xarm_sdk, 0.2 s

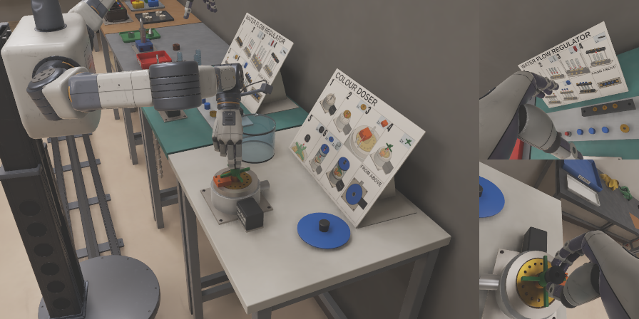R 484 -264 137, 1 0 -100, -21 -98 -1, 21, tips 15 28 124, 23 65 125, 6 64 125, -10 43 56, -22 42 51. L 478 277 384, 0 0 -100, -86 -52 0, 96, tips 15 12 123, 21 -106 124, 4 -106 125, -13 -107 122, -28 -104 102. Base. Camera 289 -1259 809, 17 82 -55, 98 -21 0
right.set_servo_cartesian([484.3, -264.0, 136.7, -179.6, -0.7, -12.3])
right.set_gripper_position(189)
right.move_thumb(15.3, 28.1, 124.2)
right.move_index(22.8, 64.9, 124.5)
right.move_middle(5.9, 63.8, 124.9)
right.move_ring(-10.0, 43.2, 56.0)
right.move_little(-22.0, 41.8, 50.5)
left.set_servo_cartesian([478.2, 277.0, 383.9, 179.9, 0.0, -58.9])
left.set_gripper_position(850)
left.move_thumb(15.1, 12.0, 123.1)
left.move_index(21.1, -105.7, 124.2)
left.move_middle(4.0, -106.2, 125.3)
left.move_ring(-12.5, -106.9, 121.6)
left.move_little(-28.1, -104.4, 102.2)
base.move(0.0, 0.0, 0.0)

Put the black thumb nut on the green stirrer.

right.set_servo_cartesian([484.2, -264.6, 136.6, -180.1, -0.7, -10.8])
right.set_gripper_position(57)
right.move_thumb(15.8, 34.1, 123.2)
right.move_index(22.8, 61.9, 124.0)
right.move_middle(5.9, 60.8, 124.4)
right.move_ring(-10.2, 42.6, 55.8)
right.move_little(-21.5, 41.4, 50.9)
left.set_servo_cartesian([478.5, 277.2, 383.8, 179.9, 0.0, -58.9])
base.move(-0.1, 0.2, 0.0)
